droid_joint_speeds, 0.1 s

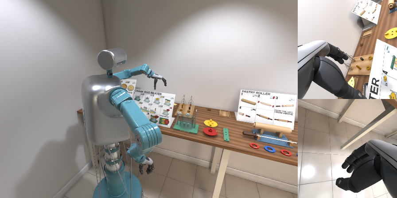R joints 30 86 -113 131 -33 -51 114, 129 -348 790, -18 0 -98, 98 0 -18, 24, tips 15 27 125, 21 67 126, 4 67 125. L joints 91 40 -70 117 51 -86 64, 522 124 1177, 21 -4 -98, -97 15 -21, 92, tips 15 7 124, 21 -100 125, 4 -100 125. Torso joints 367. Base. Camera -158 -981 1585, 42 82 -38, 89 -46 -1

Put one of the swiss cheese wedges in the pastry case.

[0.00, 0.00, 0.00, 0.01, 0.00, -0.01, -0.01, 0.75, 0.000, 0.000, 0.000, 0.000, 0.000, 0.000, 0.000, 0.000, 0.000, -0.16, 0.58, 0.15, -0.13, 0.23, 0.33, -0.52, 0.04, 0.000, 0.000, 0.000, 0.000, 0.000, 0.000, 0.000, 0.000, 0.000, 0.000, 0.000, 0.000, 0.00]
